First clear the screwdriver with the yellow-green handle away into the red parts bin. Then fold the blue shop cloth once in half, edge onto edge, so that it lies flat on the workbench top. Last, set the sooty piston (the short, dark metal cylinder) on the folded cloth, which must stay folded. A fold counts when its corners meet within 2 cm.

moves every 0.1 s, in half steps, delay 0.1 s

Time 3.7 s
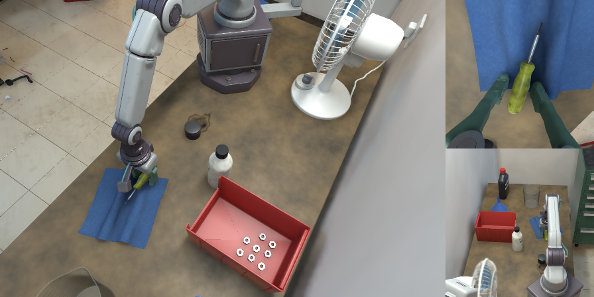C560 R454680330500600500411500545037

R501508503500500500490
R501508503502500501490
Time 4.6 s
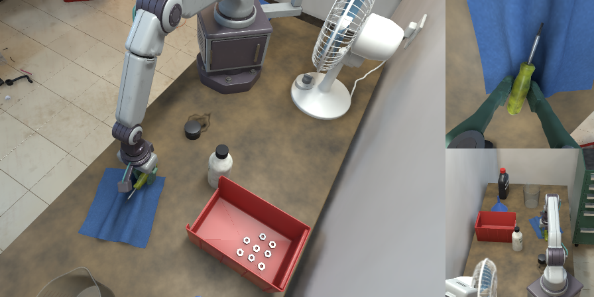C560 R454680330500600499410500544020

R500450500
R500438500
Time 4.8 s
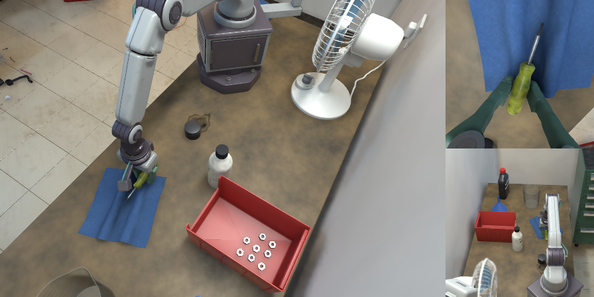C560 R454678330500600499410500544020

R498434499
R500444500
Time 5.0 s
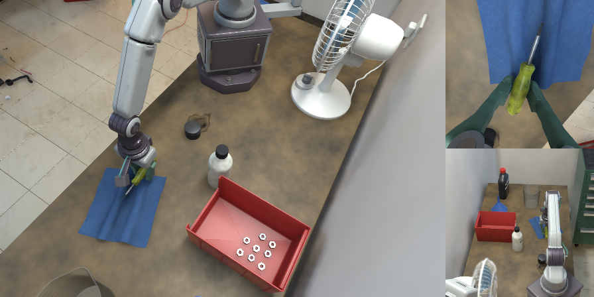C560 R454671330500600499410500544020

R500462500
R500480500
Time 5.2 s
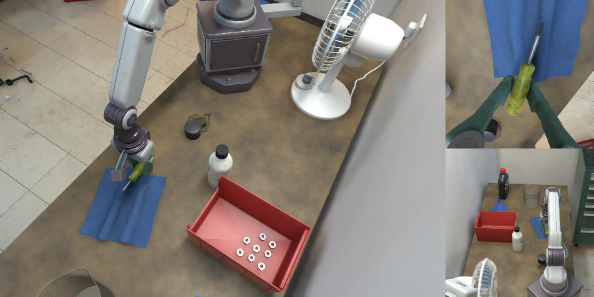C560 R454665330500600499410500544020

R500492500
hold
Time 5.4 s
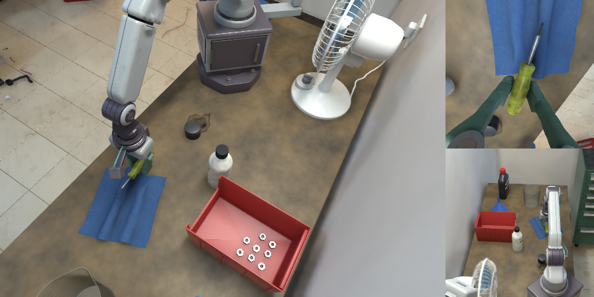C560 R454662330500600499410500544020

hold
R512488493500492500500
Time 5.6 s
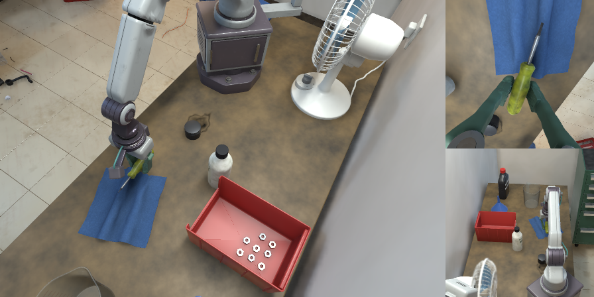C560 R454662330500600499410500544020

R524472485500480500500
R545448472500462500500
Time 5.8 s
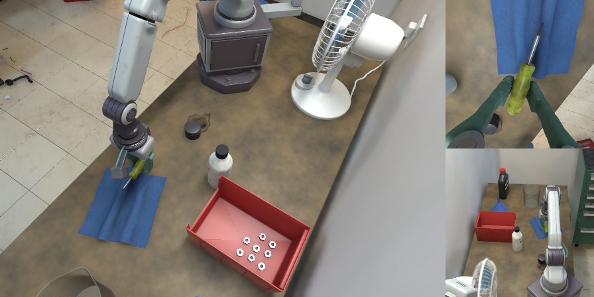C560 R456660329500600499409500540020

R563432460500448500500
R576432450499438502500
